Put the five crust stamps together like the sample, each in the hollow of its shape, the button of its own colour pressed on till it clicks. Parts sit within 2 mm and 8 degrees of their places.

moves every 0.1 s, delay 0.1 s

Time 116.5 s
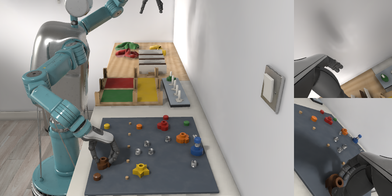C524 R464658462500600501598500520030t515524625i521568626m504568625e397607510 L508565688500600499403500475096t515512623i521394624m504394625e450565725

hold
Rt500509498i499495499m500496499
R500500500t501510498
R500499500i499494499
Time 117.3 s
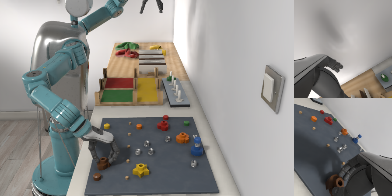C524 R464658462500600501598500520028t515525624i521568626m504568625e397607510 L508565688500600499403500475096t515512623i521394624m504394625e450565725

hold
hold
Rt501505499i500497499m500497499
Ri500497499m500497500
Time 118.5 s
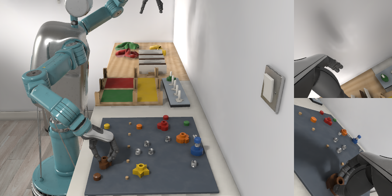C524 R464655462500600501598500520018t515531624i521564625m504563625e397605510 L508565688500600499403500475096t515512623i521394624m504394625e450565725

R504474506501501500500t500505499m500497499
R509471514501502500500
R516469524500503500500
R523475534500505500500
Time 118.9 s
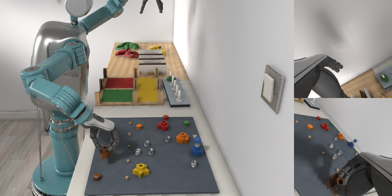C524 R466644466500600501598500518018t515530624i521563625m504563625e394600510 L508565688500600499403500475096t515512623i521394624m504394625e450565725

R527486541500507500500t500507498i500496499
R529495545500508500500t500508498i500495499m500497499
R529498546500508499500t501509498
R530498547501509499500
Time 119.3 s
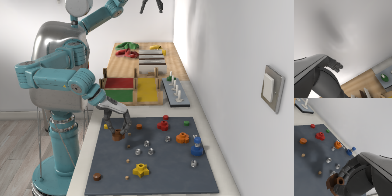C524 R478638483500600500600500508017t515531624i521563625m504563625e391596512 L508565688500600499403500475096t515512623i521394624m504394625e450565725

R532497546501509499500i500495499m500496499e508489498
R534497546501509500500
R534497545501509500500
R532497545500509499500e525492494
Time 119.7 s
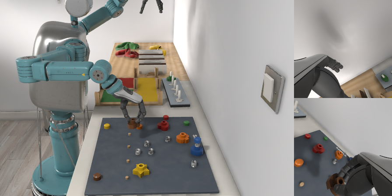C524 R491637502500600501600500495017t515531624i521563625m504562625e397590510 L508565688500600499403500475096t515512623i521394624m504394625e450565725

R531497545500509499500
R531497546501509499500
R530499547501509500500
R530499547500509500500
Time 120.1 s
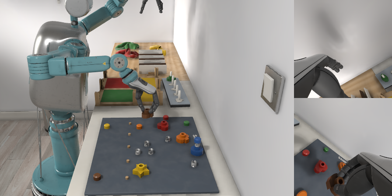C524 R504636521501600501598500482016t515531624i521563625m504562625e411589507 L508565688501600499403500475096t515512623i521394624m504394625e450565725

R531498546500509499500
R530497546501509499500
R526497548501509500500
R520497550500509500500
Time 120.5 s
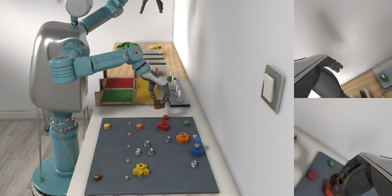C524 R516635540501600501595500470016t515531624i521563625m504562625e434594508 L508565688501600499403500475096t515512623i521394624m504394625e450565725

R513498553500510500500
R510499554500510500500e558516525
R510500555500510500500
R511501555499510500500
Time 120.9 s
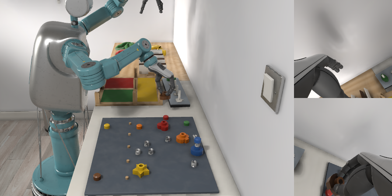C524 R522634562501600501590500457016t516531624i521563625m504562625e458601518 L508565688501600499403500475096t515512623i521394624m504394625e450565725

R511502554499510500500
R510501554500510500500e548503547
R509501555500510500500t499508498i499494498e543491549
R509500555500510500500e537482551
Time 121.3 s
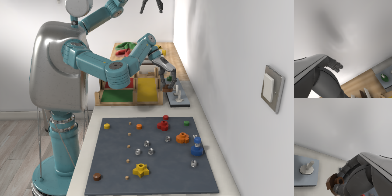C524 R526635585501600501583499444016t516532624i521563625m504562625e478603537 L508565688500600499403500475096t515512623i521394624m504394625e451565725

R510499554500510500500e532480553
R510498552500510500500e526479553
R510499549500510500500e520482553
R510499547500509500500e515485552
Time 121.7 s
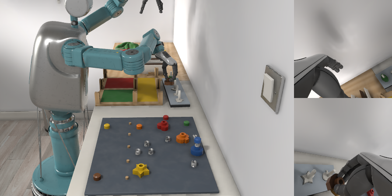C524 R530635607501600500573499432016t514531624i521562625m504562625e490595559 L508565688500600499403500475096t515512623i521394624m504394625e450565725

R508500545500508499500e510487550
R507501542500507499500e506486548
R509499540501507500500e502482547
R508499537501507500500e498482546
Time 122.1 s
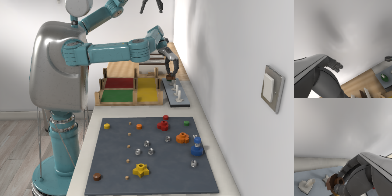C524 R534635626501600499565499424016t514531624i521562625m504562625e492588580 L508565688500600499403500475096t515512623i521394624m504394625e450565725

R506499535500506500500e495484544
R505500532500505499500e493487542
R505500531500505499500
R505500528
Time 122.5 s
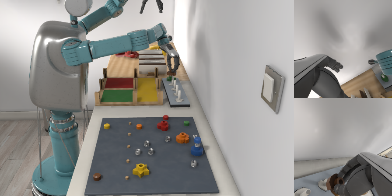C524 R537635640501600499558499418016t514531624i521562625m504562625e490584599 L508565688500600499403500475096t515512623i521394624m504394625e450564725

R503503523500502500500
R503505517500502500500
R502508512
R502511508
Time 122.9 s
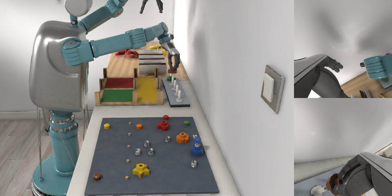C524 R538636649500600499554499416016t514531624i521562625m504562625e487586609 L508565688500600499403500475096t515512623i521394624m504394625e450564725

R501512503
R500511501
R500509500
R500507500
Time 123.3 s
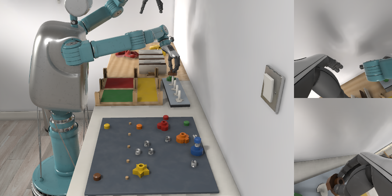C524 R538640650501600499555499416016t514531624i521562625m504562625e487589610 L508565688500600499403500475096t515512623i521394624m504394625e450564725

R500505500
R500503499
hold
hold
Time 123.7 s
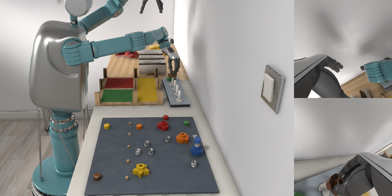C524 R538642650501600499555499416016t514531624i521562625m504562625e487590610 L508565688500600499403500475096t515512623i521394624m504394625e450564725

hold
R500501501501503500500t501507498i500496499
R500502501501505500500
R500503502501506500500i500497499
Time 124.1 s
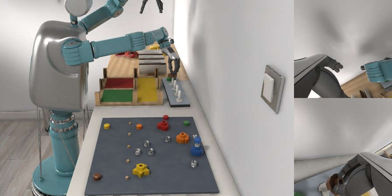C524 R538643650501600500552500415016t515531624i521562625m504562625e487591611 L508565688500600499403500475096t515512623i521394624m504394625e450564725

R500503501501506500500
R500503501500506500500t501506498
R500502501500506500500
hold
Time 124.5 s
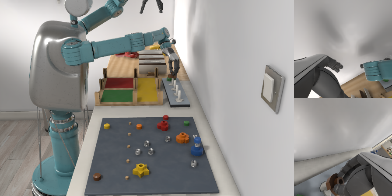C524 R538644651501600501545500411016t515531624i521563625m504562625e485592615 L508565688500600499403500475096t515512623i521394624m504394625e450564725

hold
hold
Rt500506499
R501500499499498499500
hold
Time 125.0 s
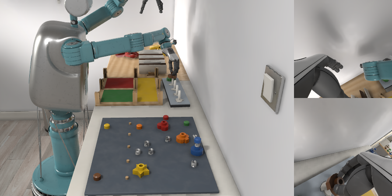C524 R538644651501600501543500410016t515531624i521563625m504562625e485592615 L508565688500600499403500475096t515512623i521394624m504394625e450564725

R500501499498498500500
hold
R499501500
R500501499
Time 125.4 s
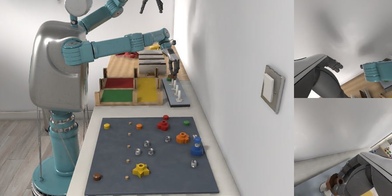C524 R538644651501600498545498411016t515531624i521563625m504562625e485592615 L508565688500600499403500475096t515512623i521394624m504394625e450564725

R500502499
R500503500
R500503501
R500503501
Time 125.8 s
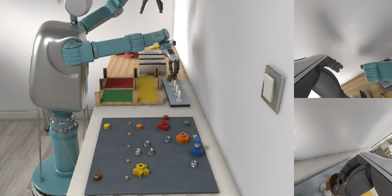C524 R538645650501600499545498411016t515531624i521563625m504562625e485593615 L508565688500600499403500475096t515512623i521394624m504394625e450564725

R500503500
R500503499
R500503499
hold
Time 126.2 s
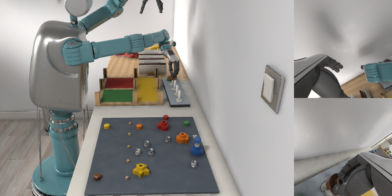C524 R538646650501600499545498411016t515531624i521563625m504562625e486594615 L508565688500600499403500475096t515512623i521394624m504394625e450564725

R500501500
hold
hold
hold
R500502500501500500500
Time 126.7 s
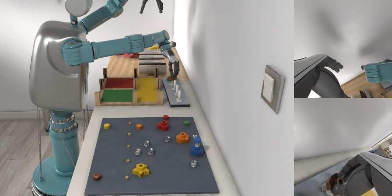C524 R538647650501600499545498411016t515531624i521563625m504562625e486594615 L508565688500600499403500475096t515512623i521394624m504394625e450564725

R501504500
R501506499
R500507500501500500500
R500508501
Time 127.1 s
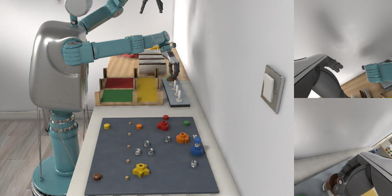C524 R539649650501600500545499411016t515531624i521563625m504562625e486595614 L508565688500600499403500475096t515512623i521394624m504394625e450564725

R500509501e502508497
R500508501
R500508500
R500505500
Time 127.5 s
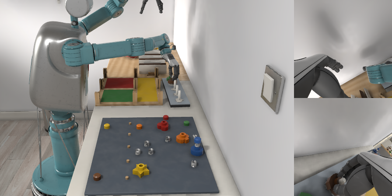C524 R539652651501600500545500411016t515531624i521563625m504562625e487598614 L508565688500600499403500475096t515512623i521394624m504394625e451565725

R500505499
R500504499
R500503499
R500502500t499506499i500497500
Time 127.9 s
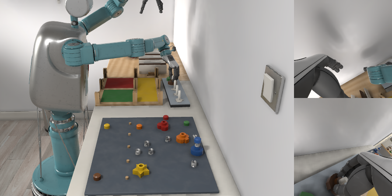C524 R538654650501600500545500411016t515531624i521563625m504562625e487599613 L508565688500600499403500475096t515512623i521394624m504394625e451565725

R500502500
R500502501
hold
hold
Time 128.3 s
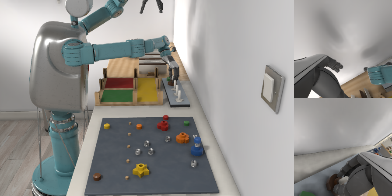C524 R539655651501600500545500411017t514531624i521562626m504562625e487599614 L508565688500600499403500475096t515512623i521394624m504394625e451565725

hold
Rt500503499i500499499m500498499
Rt501500500i499500500m500499500
Rt500499500i500501500m500501500
Rt500498500i500502500m500502500
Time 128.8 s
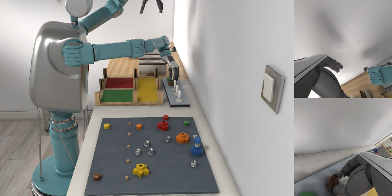C524 R539655651501600500545500411018t515529625i521563626m504562625e487599614 L508565688500600499403500475096t515512623i521394624m504394625e451565725

Rt500498500i500502500m500503500
Rt500497500i500503500m500503500
Rt500492500i500508500m500508500
Rt500491500i500510500m500510500
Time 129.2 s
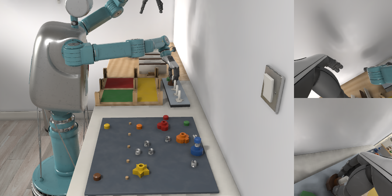C524 R539655651501600500545500411026t515526625i521567626m504567625e487599614 L508565688500600499403500475096t515512623i521394624m504394625e451565725

hold
hold
hold
hold
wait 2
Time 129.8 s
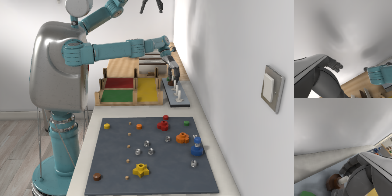C524 R539655651501600500545500411041t515519624i521575626m504575625e487599614 L508565688500600499403500475096t515512623i521394624m504394625e451565725

hold
R500498500
R500493500
R500488500
R500483499
R500479500
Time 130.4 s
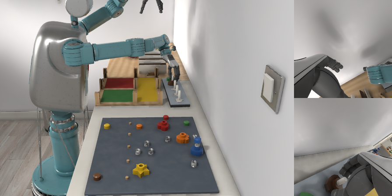C524 R538651651501600500545500411041t515519624i521575626m504575625e487597613 L508565688500600499403500475096t515512623i521394624m504394625e451565725

R500478500
R500481501
R500486501
R500491500
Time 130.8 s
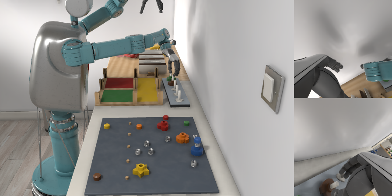C524 R538643651501600500545500411041t515519624i521575626m504575625e486593613 L508565688500600499403500475096t515512623i521394624m504394625e451565725

R500495500
hold
hold
hold
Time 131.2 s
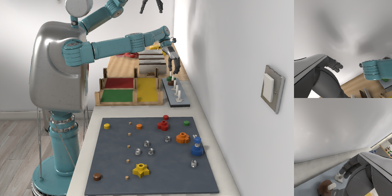C524 R539641651501600500545500411041t515519624i521575626m504575625e486592613 L508565688500600499403500475096t515512623i521394624m504394625e451565725

R500499497
R499498493
R498495486501501500500
R496493480500502500500e508489475
R495493471500504500500e507482469
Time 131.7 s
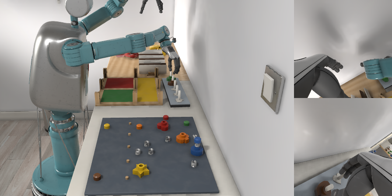C524 R538640647501600501545500410041t515519624i521575626m504575625e489590606 L508565688500600499403500475096t515512623i521394624m504394625e451565725

R495494465500504500500e506479464
R493496458500505500500e504476459
R491499452500507501500e501474458
R491500447499508501500e497473457
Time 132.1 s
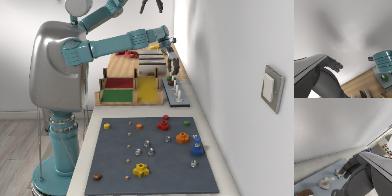C524 R535638631502600501539500408041t515519624i521575626m504575625e491580590 L508565688500600499403500475096t515512623i521394624m504394625e450565725

R491500445499508501500
R492500445500508501500e495489454
R492499446500508501500
R492499446499507500500
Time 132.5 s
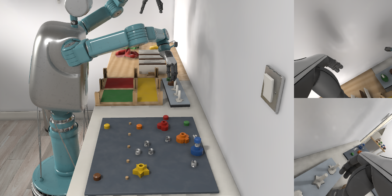C524 R532638609502600500528500404041t515519624i521575626m504575625e488574570 L508565688500600499403500475096t515512623i521394624m504394625e450564725

R492501446499507500500
R493501446499508501500
R493501446499508501500
R492499449499507500500e482501462
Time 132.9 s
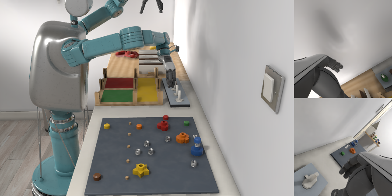C524 R528638586501600499517499402041t515519624i521575626m504575625e483576552 L508565688500600499403500475096t515512623i521394624m504394625e450565725

R491498451499507500500
R491500453499507500500
R492502453499507500500
R492502455500506501500
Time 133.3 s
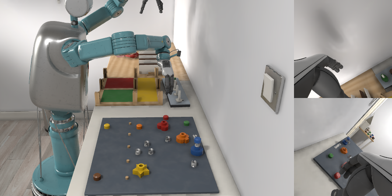C524 R525638566502600499508498400041t515519624i521575626m504575625e475578537 L508565688500600499403500475096t515512623i521394624m504394625e450565725

R493500457500506501500e480505475
R494500459499506500500
R494501462499505500500
R493503466499504500500
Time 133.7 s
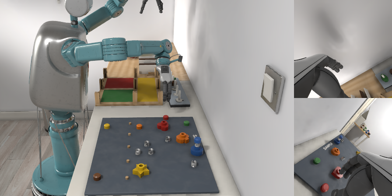C524 R522638548501600498499498400041t515519624i521575626m504575625e467581528 L507565688501600499403500475096t515512623i521394624m504394625e450565725

R494505469499504500500
R494508473
R495511476500502500500
R497513479
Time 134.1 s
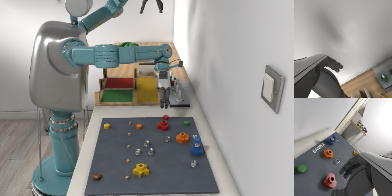C524 R519641536501600498495498400041t515519624i521575626m504575625e461585522 L508565688500600499403500475096t515512623i521394624m504394625e450565725

R499513482
R499513487
R499513492
R500513496
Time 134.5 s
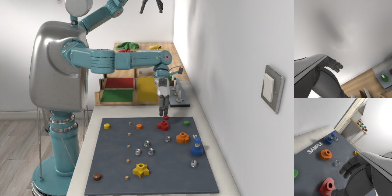C524 R518646529500600498494498400041t515519624i521575626m504575625e458588519 L508565688500600499403500475096t515512623i521394624m504394625e450565725

R501512499
R500510500
R499508501
R500506501
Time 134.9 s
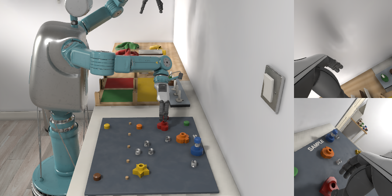C524 R519651528501600498494498400041t515519624i521575626m504575625e459589520 L508565688500600499403500475096t515512623i521394624m504394625e450565725

R500504500e501505500
hold
hold
hold
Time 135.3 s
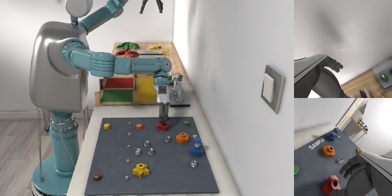C524 R519653528500600498494498400041t515519624i521575626m504575625e459591519 L508565688500600499403500475096t515512623i521394624m504394625e451565725

hold
hold
R500502500
R500503500
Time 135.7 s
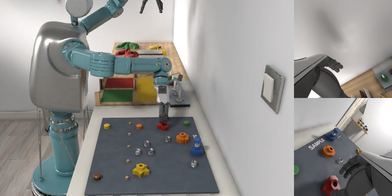C524 R519652528501600498494498400041t515519624i521575626m504575625e459591519 L508565688500600499403500475096t515512623i521394624m504394625e451565725

R500505500
R501508500
R502509500
R501508500
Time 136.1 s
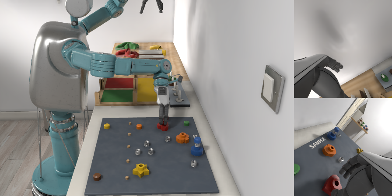C524 R519655528501600498494498400041t515519624i521575626m504575625e460591520 L508565688500600499403500475096t515512623i521394624m504394625e451565725

R500506501
R500504500
R500502500
R500501500
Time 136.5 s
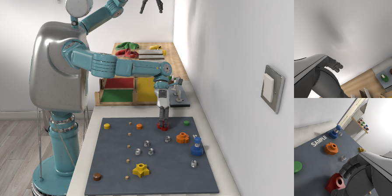C524 R519657528501600498494498400041t515519624i521575626m504575625e460592520 L508565688500600499403500475096t515512623i521394624m504394625e451565725

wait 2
Rt500504500i500497500m500497500
Rt500507500i500495500m500495500
Ri500494500
Rt500505500i500494500m500495500
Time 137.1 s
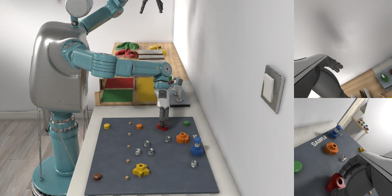C524 R519658528501600498494498400033t515523625i521572626m504571625e460592520 L508565688500600499403500475096t515512623i521394624m504394625e451565725

Rt500505500i500494500m500495500
Ri500494500m500495500
Rt500505500i500494500m500495500
Rt501500500i500494500m500495500
